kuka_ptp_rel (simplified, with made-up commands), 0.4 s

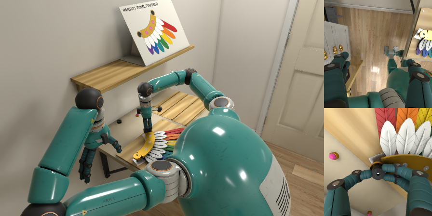R joints 115 65 -68 118 -82 92 121, 455 -123 46, 0 2 -100, -74 67 1, 19, tips 0 -19 129, 12 16 130, -12 17 131. L joints 111 102 -27 130 -44 115 -19, 300 289 235, 0 0 -100, 0 -100 0, 126, tips 0 75 145, 12 -74 147, -12 -74 147. Torso joints 311. Base. Camera -172 605 774, 50 -69 -53, -82 -58 -2

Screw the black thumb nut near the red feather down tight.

R: PTP_REL {A1 1.51, A2 0.45, A3 -1.94, A4 0.15, A5 0.50, A6 -1.25, A7 40.40}
R: GRIP(3.9)
